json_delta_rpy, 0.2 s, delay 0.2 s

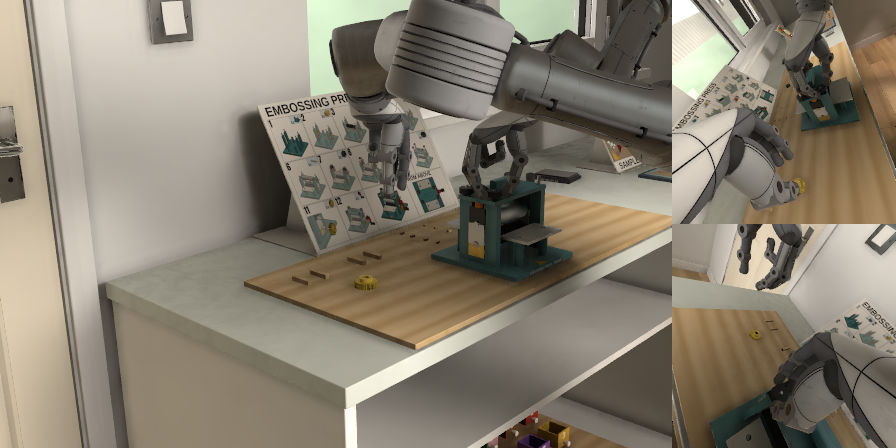R 529 78 914, -1 -1 -100, 83 55 -1, 19, tips 16 34 133, 26 70 136, 7 68 135, -11 46 60. L 568 285 958, 0 0 -100, -50 87 0, 29, tips 15 -28 134, 25 -73 136, 7 -73 135, -11 -44 72. Base. Camera -283 1229 1281, 69 -67 -29, -70 -71 -3

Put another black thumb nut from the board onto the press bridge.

{"right": {"position": {"x": 0.2, "y": -0.3, "z": 0.6}, "rotation": {"roll": 0.1, "pitch": 0.1, "yaw": 14.7}, "grip": 0.28, "thumb": {"thumb_x": -0.6, "thumb_y": -1.5, "thumb_z": 0.0}, "middle": {"middle_x": 0.0, "middle_y": 1.2, "middle_z": 0.0}}, "left": {"position": {"x": -0.1, "y": 0.5, "z": -0.1}, "grip": 0.27}}
